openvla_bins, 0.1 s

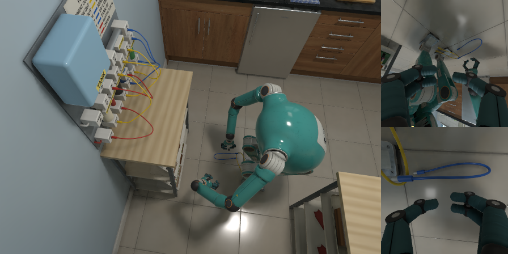R 338 190 2164, 6 52 85, -100 -1 8, 20, tips 0 -19 129, 12 18 131, -12 18 130. L 178 392 1780, 60 2 80, -60 -65 46, 26, tips 0 22 129, 12 -21 130, -12 -21 130. Base. Camera 2109, 0 -48 -88

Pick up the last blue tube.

129 128 127 130 133 139 41 128 128 128 128 128 128 128 128 128 128 128 128 128 128 128 53 128 128 128 128 128 128 128 128 128 128 128 128
